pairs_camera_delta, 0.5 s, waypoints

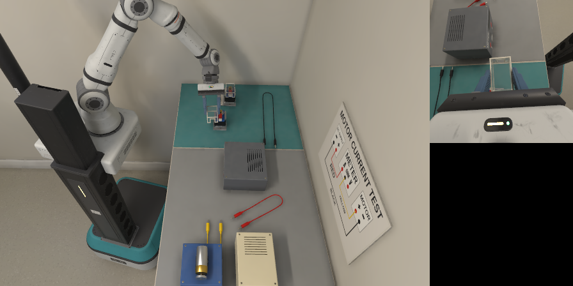R -12 -134 1265, 4 98 21, -100 4 0, 45. Base. Camera 1045, 1 -64 -77

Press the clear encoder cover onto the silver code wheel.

position x=+37 y=-37 z=+68 rotation rx=+2.2 ry=-0.2 rz=+3.6 grip=-10 | base forward=+0 left=+0 turn_left=+0.0
